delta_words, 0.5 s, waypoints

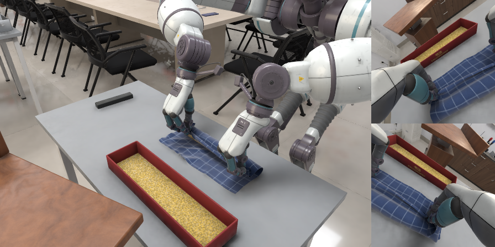R -12 529 785, 18 97 15, -73 24 -64, 0, tips 23 49 154, 33 64 155, 6 59 154. L 135 530 599, 18 97 16, 73 -25 63, 0, tips 19 -49 154, 29 -63 155, 5 -60 154. Base. Camera 1363, -1 55 84, 100 2 0

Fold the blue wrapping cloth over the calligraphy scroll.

R left 13 up 2 near 10 tipaway 0 open 44t499474499i497527499m499529500 L left 12 near 10 tipaway 0 open 45t502525499i501470500m501474500 B500500500
